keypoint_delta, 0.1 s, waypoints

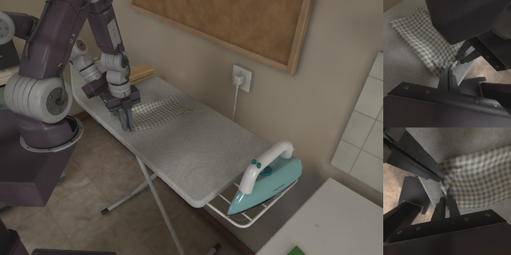R -222 662 849, 2 100 3, 84 -3 54, 12. L -268 643 908, 47 87 -18, -36 0 -93, 2. Camera 1554, 1 62 79, 100 -2 0

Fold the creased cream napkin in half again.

R506505505509499506489499494 L501500501499500495502500503
